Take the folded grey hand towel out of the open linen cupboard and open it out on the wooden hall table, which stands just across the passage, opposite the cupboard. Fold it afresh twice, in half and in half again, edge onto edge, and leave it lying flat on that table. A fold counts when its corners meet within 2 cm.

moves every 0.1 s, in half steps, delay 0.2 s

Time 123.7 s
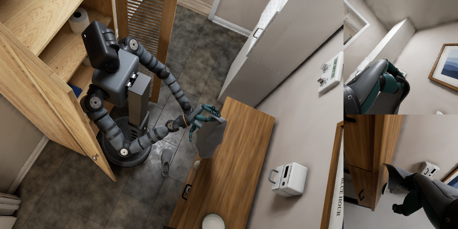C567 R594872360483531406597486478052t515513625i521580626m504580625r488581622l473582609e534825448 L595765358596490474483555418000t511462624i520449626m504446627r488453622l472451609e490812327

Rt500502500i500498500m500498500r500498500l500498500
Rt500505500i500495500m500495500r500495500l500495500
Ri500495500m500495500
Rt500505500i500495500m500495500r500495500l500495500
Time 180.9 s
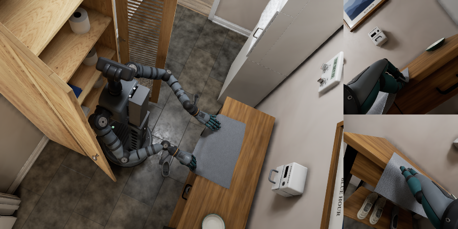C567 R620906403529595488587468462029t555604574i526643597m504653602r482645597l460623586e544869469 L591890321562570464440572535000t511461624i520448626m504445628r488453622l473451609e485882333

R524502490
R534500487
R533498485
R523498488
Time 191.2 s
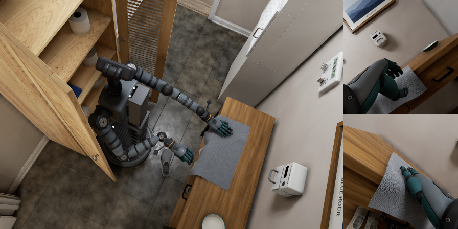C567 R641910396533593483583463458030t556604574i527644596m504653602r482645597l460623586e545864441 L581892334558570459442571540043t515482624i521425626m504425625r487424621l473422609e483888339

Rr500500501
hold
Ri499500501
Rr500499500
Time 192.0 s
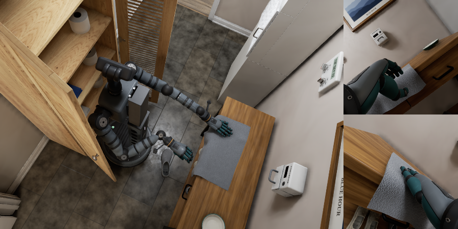C567 R641910395533593483583463458030t556604574i527644597m505654602r482645596l460623586e545864441 L581892334558571460442571540042t517481624i521423626m504424625r487424621l473422609e483888339

Lt527435457i504454476m501440480r495440480l489463483
Rm500495505r500501499 Lt497443457i503477484r496450477l491465479
Rr500501498 Lt489466473i501491492m501480486
Lt487484489i501494494m500491493r499491491
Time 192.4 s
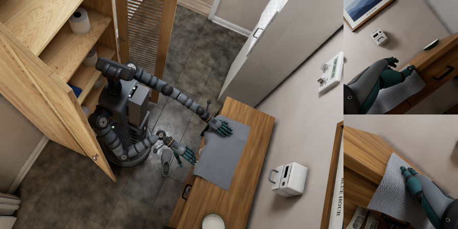C567 R641909395533593483583463458029t556604574i527643596m505653602r482644598l460623586e545864441 L581892334558570460442571540037t570412585i526363604m504358612r483364607l462388595e483888339

Rr500501498 Li500495494m500495495l499497497
Rr500499500 Lt495499502m500495495r500498497l499498498
Rr500499501 Lt497499501i500499498
Ri500500501 Lr500498498l500499499
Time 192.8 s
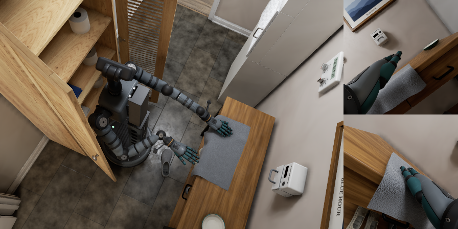C567 R641910395533593483583463458030t556604574i527643596m505654602r482646596l460623586e545864441 L581892334558571460442571540028t558396574i527358598m505349605r482356599l461379586e483888339

hold
hold
Rm499494506 Lt501500500r500498497
Lr500498497
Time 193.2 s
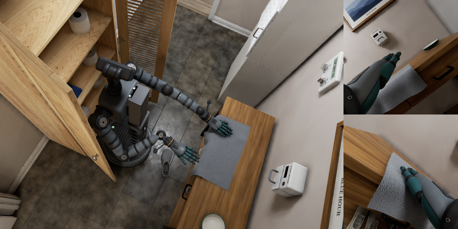C567 R641910395533593483583463458030t556604574i527644597m505654602r482645597l460623586e545864441 L581892334558571460442571540029t555396574i527357597m505347602r482355598l460378585e483888339

hold
Lt498499500r500499498
Ri500499501 Lt499500500r500498497
Rr500500501 Lr500498497
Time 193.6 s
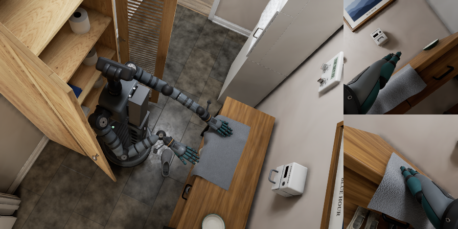C567 R642910395533593483583463458030t556604574i527644597m504653602r482645597l460623586e545864441 L581892334558571460442571540030t556396574i527357597m505347602r483356599l461378585e483888339

Lt501500500r500498497
Lt501500500
R489494504 L498506501504498505500
R481478506504498507500 L498516501511494515500
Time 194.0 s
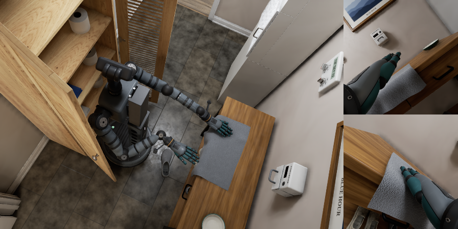C567 R642910395533593483583463458030t556604574i527644597m504653602r482645597l460623586e545864441 L581892334558571460442571540030t556396574i527357597m505347602r483358601l461378585e483888339

R468468511505496509500 L499522503516490522500t501500500
R452472515504496507500i500500499m500498503r500500499 L502522508513490521500
R444480520503496503500m501503497 L508520510510490518500t499500500
R436486523501496504500m501505495 L511522509510488518500t497499500
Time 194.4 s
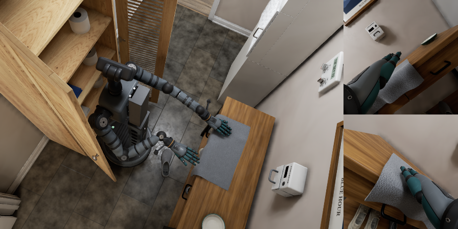C567 R637905397529595486585467459027t556604574i527643598m504648607r482645598l460623586e546867451 L581896335551580469432560542030t557397574i527357597m505347602r483358601l461378585e484887337

R426494526501496504500 L515530508511484520500
R425506527501496504500 L518532505511482522500t496498500
R440518522 L514532498512480523500t501500500
R462524512 L510528491511482520500
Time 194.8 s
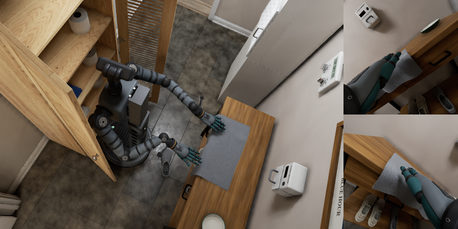C567 R620904403528595488587470462029t556604574i527643597m505653603r482645597l460623586e542874465 L585904337539590482418543537029t554396574i527357597m505347602r483358601l461378585e487883336

R484524503e497502509 L507522489506486513500
R501518497e505494496 L510514491502490508500t502501500
R517510494 L519508487501492502500t501500500
R530508488500502500500 L530510482500494500500t499500500r499497496
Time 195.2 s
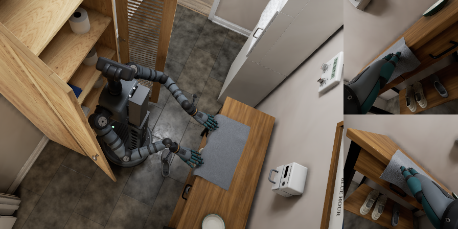C567 R616908405528595488587470462030t556604574i527643596m505655600r482645597l460623586e540875469 L587908336530595490410532529030t556396574i527357597m505346601r483357600l461378585e489880334

R539508485499504498500i500500501r500500501 L539510477500494500500t499500500m500501501r499497496
R543508484 L543510476500494500500t498499500m500501502r499497496
R545506483500502500500m499497503 L544510475499494498500t500499500r499498496
R547506483499504498500i500499502m499497504 L546508474499494498500m499502503r500498495
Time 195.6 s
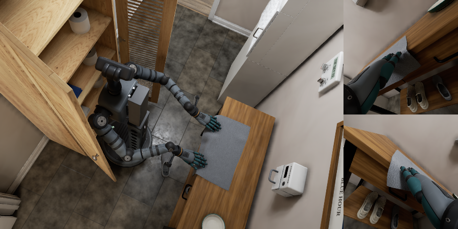C567 R625909402530595486586467461031t556604574i527644596m505655600r482646596l460623586e543873463 L595909331533594492409534524031t556396574i527356596m505345600r482355597l461378585e493876335

R545508483499504498500m499496504r500499500 L544508475497494499500t499500500r500498495
R543508484501502497500m500496504 L543508476497494499500t499500500m499503503r500497494
R539508485502502499500i500498502m500496505r501499501 L539506477500494500500m500502502r500496492
R530506488500502500500r501498502 L528506483500496500500m500503503r500496491
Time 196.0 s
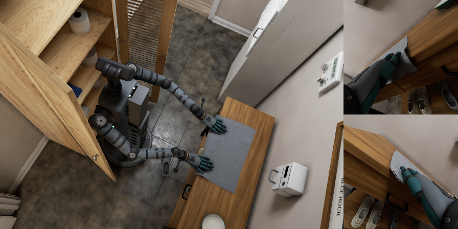C567 R634909398532594484584465459031t556604574i527645596m504655600r482646597l460623586e545869452 L605910327536593492409537520030t555396574i526356596m504345601r482354597l461378585e501869340

R511504496m500496505 L510506492i501501502r500497495
Lm500504504r500501501
Rm500496504 Lr500503505
R495506504503500503500i501499501 Lm500504504r500504506
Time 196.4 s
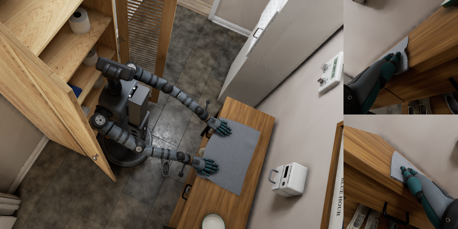C567 R640910396533593483583463459030t556604574i527643597m504654602r483644598l460623586e546865445 L611910323538592493409538517031t555396574i527356596m504346601r482350590l461378585e506864345

L492504502r500503504
R492506502r500500501 Lm500504504
Rm500496504 Lr500501501
Lm500504505
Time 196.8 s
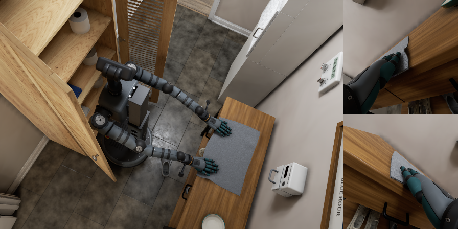C567 R640910396534593483583463458030t556604574i527643597m504654602r483644598l460623586e546865445 L611910323538592493409539517030t555396574i527356597m504346601r482354597l461378585e507864346

Rm500496505
R493506504 L492504501
R497506511 L491504499499500504500i501501500e504502511
R499506517 L491506499500500506500e505500515
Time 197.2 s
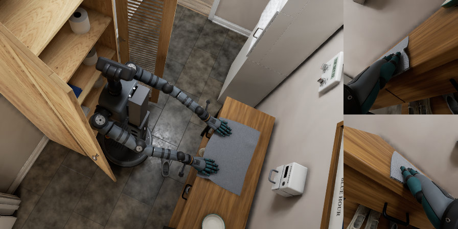C567 R640910396533593483583463458030t556604574i527643597m504654602r483645598l460623586e546865445 L611910323538592493409539517030t555396574i527356597m504347602r482355597l461378585e507863346

R500506521501496504500i500499500r500499500 L489508499502502506500
R499502521501494504500m501495505 L487502498501504504500
R494490519503496501500m502495505 L485490499499506503500
R487478519499498498500 L479476500500506500500i500501501m501503504e480508464
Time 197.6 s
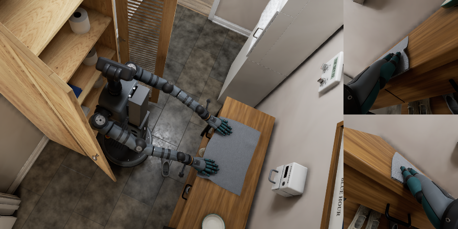C567 R641909399534593484584463460029t556604574i527643597m503653602r482644598l460623586e546865447 L610909323537593493409538518029t555396574i527357597m503347602r482355597l461378585e506865346

R480468528496496495500i500500501r500501500 L466468500498508494500i499500500e464516448
R473460534496496493500m500501498 L456466500498510492500m501499498
R469466540498496492500i500501500m500504496 L448470500499512492500m500498497
R468474544498496494500 L445474499498514494500i500499500m500497496
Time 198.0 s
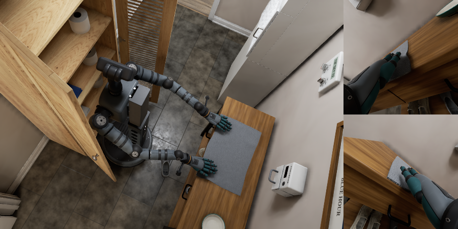C567 R638903405537591483583459462027t556604574i527643597m505649606r482645597l460623586e545868459 L605903322540591489412541523028t555396574i527357597m504350606r482355597l461378585e498870336

R475486533 L460484500499510496500
Rr500500499 L484494501m500499499
R496500501 L497500499
hold
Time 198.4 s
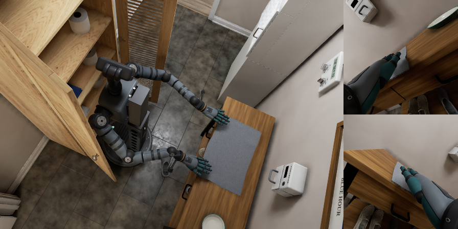C567 R634900412540590483583456464030t556604574i527644597m505653602r482645598l460623586e543870469 L597900322542589486415545528030t555396574i527356597m504347602r482355597l461378585e491874331

hold
hold
Rr500500501
L497498503
hold
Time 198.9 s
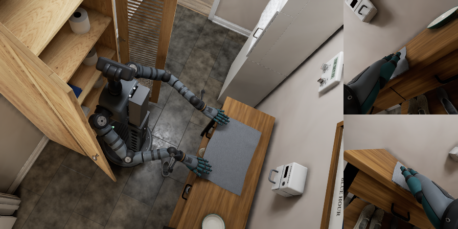C567 R634900411540590483583457464030t556604574i527644597m505653602r482645597l460623586e543870469 L597900322542590486415544528030t555396574i527356597m505347602r482355597l461378585e492874331

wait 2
Rr500500499 L497500499t506504502i499503503m500501501
Lt521524515i498512512m500509508r501503504l500500501
Lt520554534i496520518m500524518r502512512l502502504
Lt494581546i496528521m499530519r504520517l506509511
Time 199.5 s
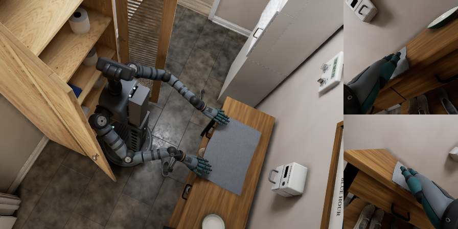C567 R634900411540590483583457464030t556604574i527644597m505653602r482645598l460623586e543870469 L597900322542590486415544528030t558398575i526358599m505347602r482355597l461377585e492874332

Lt448593537i496527516m499533513r504528518l510516515
Rr500500501 Lt445568519m500526507r503521512l508512511
Lt461539503i499509504m500516503r502516507
Lt486516497r501510504l502505504
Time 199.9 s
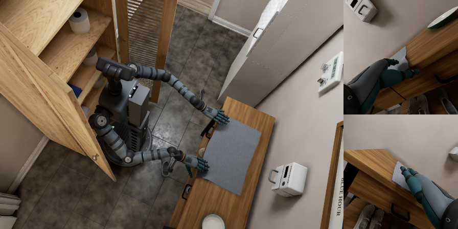C567 R634900411540590483583457464030t556604574i527644597m505653602r482645597l460623586e543870469 L597900322542590486415544528086t546487625i522390623m504383623r486379616l468388597e492874332

Lt492506498l502503502
Rt505496502i499497503m499499501 Lt493502499l502503502
Rt520476515i498488512m499491508r501497503 Lr500501500l501501501
Rt519446533i496475521m499478516r502486512l502496504 Lt498500500
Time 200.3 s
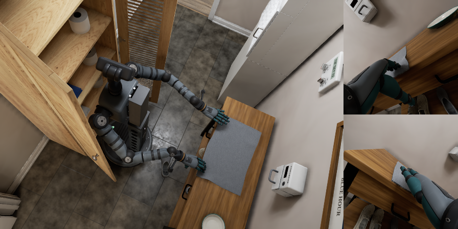C567 R634900411540590483583457464030t556604574i527644597m505653602r482645598l460623586e543870469 L597900322542590486415544528096t519512623i521394624m504394625r488392622l471395602e492874332

Rt494419546i495468523m500464520r504480516l506490511
Rt448408537m500467515r504476516l509488512
Rt442432520i498484508m500477508r503476513l509486512
Rt460462503m500487502r502482508l506491507
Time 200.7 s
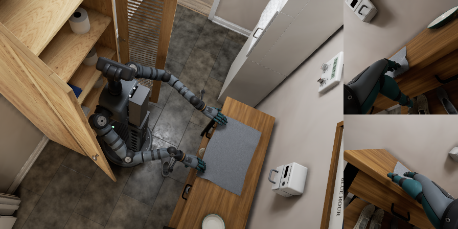C567 R634900411540590483583457464063t570543613i522617619m504625621r485629611l464617592e543870469 L597900322542590486415544528096t515512623i521394624m504394625r488393622l472396602e492874332

Rt486484497r501489504l503494504
R498498501t493496499i500499501m500496500r500494501l501497502 Lt500499500i500501500m500502500r500501500l500501500
R508496506499500496500i500498501m500497500r500496500l501497502 L500498494499504498500t500497501r500503500l500501501
R521494514498500492500t496501500i500499500m500499500r500499500l501499501 L503496482499508496500t499500500i500503501m500501500
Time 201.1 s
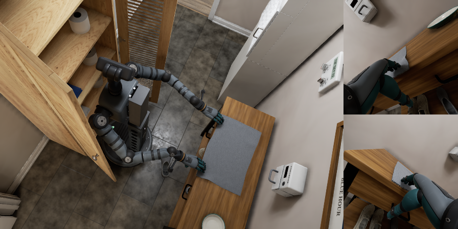C567 R634900411540590483583457464096t520490624i521606624m504607625r487608621l471605602e543870469 L597900322542590486415544528096t515512623i521394624m504394625r488393622l472396602e492874332

R526496515497500490500i500497501r500496500l501497502 L505498482498508494500t500497501i500503501m500504500r500504500l500501501
R520502510498500492500t499507502i500493501m500498500r500494500l501496502 L505502488498508494500t500497501i500504501m500502500r500501500l500501500
R510506505498498494500t500505501i500495501m500496500r500497500l500498501 L503506495498508494500t500496501i500505500m500506500r500505500l500503501
R503508501499496496500t500505500i500496500m500495500r500496500l500497502 L501508497498506494500i500501500m500501500r500505500l500503501
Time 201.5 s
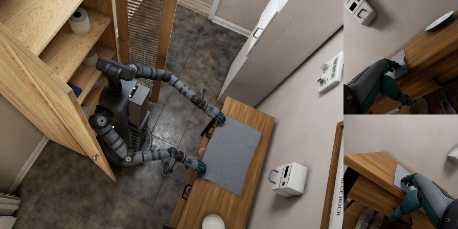C567 R639899414544588481580452465096t515490624i521603625m504605625r487604621l472602603e544869468 L598899319544588483418547532096t515510624i521398625m504397625r488397622l472398604e493874333

R497506499498496494500t500503499i500498499m500495500r500496500l500499501 L498506501498504494500t500494502i500502501m500502501r500507500l500502501
R494502500498498492500t500503499i500496500m500495500r500495500 L494504502498504492500t500498500i500504500m500504500r500502500l499501500
R486504502497498490500t500504500i500495500m500495500r500495500l500496502 L489502504494504489500t500497500m500505500r500504500l499500500
R481504506494496487500t500504500i500495500m500495500r500496500l500497501 L485504507494504487500t500498499r500504500l499501500
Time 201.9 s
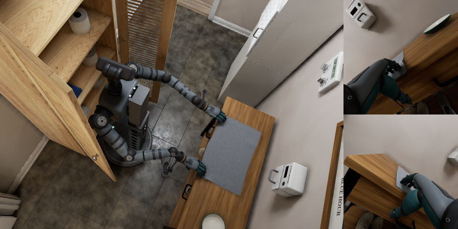C567 R640901414548585481579448468087t515497624i521598625m504600625r487598621l472599605e543872468 L599901319547586480421551535091t515505625i521400626m504399625r488403622l473405607e493876335

R477504507493498483500t500504500i500494500m500495500r500495500e480530515 L482504508493504485500t500493499i500505500m500505500l500501500e484522501
R477504506494498481500t500504500i500495500m500495500r500496500l500495502e480526515 L482504508493504483500t500493499i500506500m500505500r500505500l500501500e483518499
R478504505494498483500t500504500i500495500m500495500r500496500l500497501e480526509 L483504507493504483500t500497499i500506500m500505500r500505500l500501500e485516501
R483502506496498487500m500495500r500497500e480524502 L487502506493502485500t500496500i500505500m500505500l499499500e490512501
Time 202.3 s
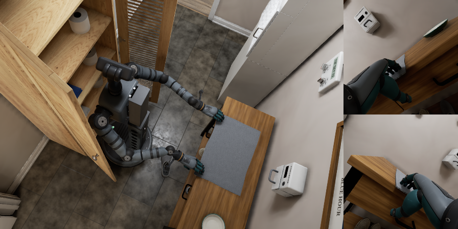C567 R637901415557579478573439471077t515502624i521593625m504594625r488592621l473593608e538878471 L596901320555579474428561534079t515500625i521406625m504405625r488407622l473410609e488881335

R489500504498498492500t500506500i500496500m500499500r500495500l500497500e487516498 L490502503495502491500t500497500i500502500m500501500r500504500l499500500
R494498500499498496500t500501500i500499500m500498500r500499500l499499500e496506495 L494500502t500491500i500505500m500503500r500504500l499500500
Ri500499500m500498500l499503499 Lt500499500i500502500r500499500l500498499
R498500501500500500500 Lr500499500l500501500
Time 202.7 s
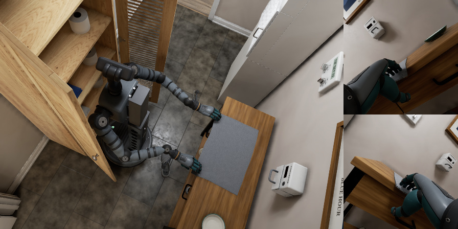C567 R634901416564573476568432474068t515506624i521588625m504590625r488587621l474586610e534882472 L595901321561573469435568533070t515495624i521410625m504409625r488412622l473412609e486883335

Lm500502500r500498500l500497499
Ll500499500
Ri500500501m500498500 Ll501500500
Lm500502500l500499500
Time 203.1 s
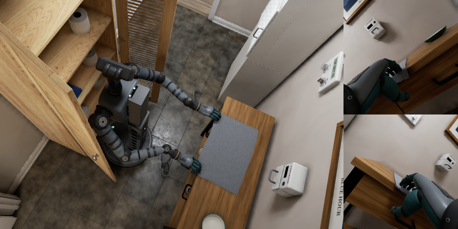C567 R634901416564573476568431475068t515506624i521588625m504589625r488588621l473587610e534882472 L595901321561573469435568533068t515494624i521411625m504411625r488412622l472410609e486883335

Ri500499501 L497500499
Li501502501
Rm500498500 Lm500502500
Ri501499500 Ll500501500
Lm500502500
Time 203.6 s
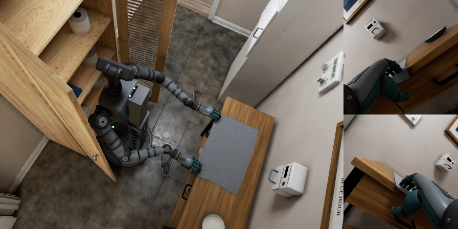C567 R634901416564573476568431475068t515506624i521588626m504589625r488588621l473587610e534882472 L595901321561573469435568533068t515494624i521412626m504411625r488412622l472409609e486883335

Ri501499499m499498500 Lm500502500
Li500501500
Ll501501501
Rm500498500
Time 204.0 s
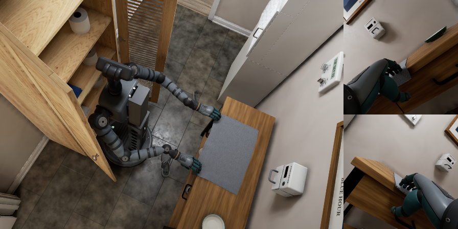C567 R634901416564573476568431475068t515506624i522588625m504588625r488588621l473588610e534882472 L595901321561573469435568533067t515494624i521412626m504412625r488412622l472410609e486883335

hold
Ri499500500 Li500501499l500499500
hold
R499496498t500502500i499498500m500497500r500499500l499503499 L499502498t500498500i500499500m500501500r500503500l499502500
R505492496i500498501 Lt500493500i500502500m500503500r500506500l500505500
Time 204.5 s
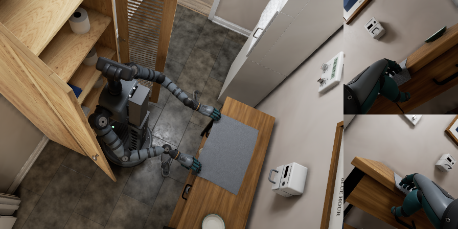C567 R634901416564573476568431475068t515506624i521588625m504588625r488588621l473588610e534882472 L595901321561573469435568533067t515494624i521412625m504412625r488412622l473410609e486883335

R511492494t500501500m500499500r500496500l500498500e515482493 L503500497t500498500i500504500m500502500r500502500l500501500
R514494491500502500500t500506500i500496500m500499500r500493500l500495500 L506500494t500498500i500503500m500501500r500504500l500501499
R513496494t500503500i500498500m500498500r500498500l500501500 L508500493t500493500i500505500m500503500r500504500l499501498
R507502496t500505500i500496500m500495500r500497500l499502499 L509498495t500497500i500505500m500505500r500503500l499498499
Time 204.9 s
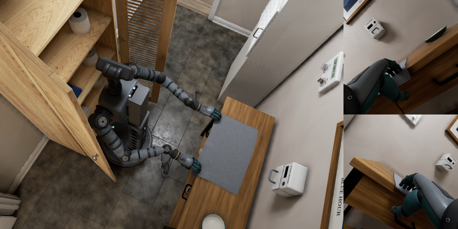C567 R636900415564573476568432474064t515507624i521586626m504586625r488586621l473585610e537879471 L595901320561573469435568533062t515490624i521414625m504414625r488415622l474416611e487883336

R503502497t500505500i500495500m500495500r500496500l499504498e509490495 L509498495t500496500i500506500r500504500
Rm500495500r500496500l499501499e511488501 L509498495t500499500i500505500m500505500l499501499
R498498501t499504500i500495500m500495500r500495500l499497498 L509498495t500496500i500505500m500505500r500505500l500503499
R496498501t499504500i500495500m500495500l499496498 L506498498i500505500m500505500
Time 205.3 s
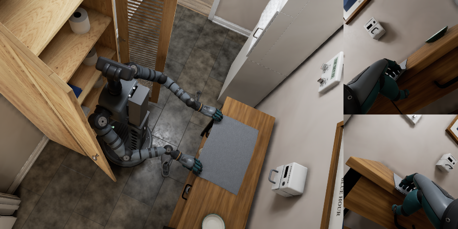C567 R638900415564573476568431474053t516514624i521582625m504582625r488580621l473583611e538878470 L598900319561573469435569533053t515486624i521419625m504418625r488420622l472416610e489882336

R496496501i500495500m500495500r500495500l500508498 L504498499t500496500m500505500r500505500l500504500
Rt500504500i500495500m500495500 L504498499t500496500i500505500m500505500l500505500
R498496501t500504500i500495500m500494500r500495500l500509499 L502498499t500496500i500505500r500505500l500506500
R500496500i500494500m500494500r500496500 L502498499t500496500m500504501l500505500
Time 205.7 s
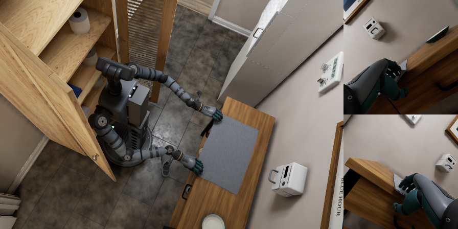C567 R638900415564573476568431474047t515517624i521579626m504579626r488576621l472585610e539877471 L599900319561573469435568533045t515482624i521423625m504422625r488424622l472420609e490881336

R499496498t500504500m500494499 L502498499i500504500m500504500
Rt500502500i500498500m500498499r500497500l500499500 Li500504500m500504500
Rt501507499i500495499m500497499r500497500l500498501 Lt500496499i500501500m500501500r500503500l500503500
Rt500499500i500498500m500499500r500499500l500494500 Lt500499500i500501500m500502500r499500500l500501500
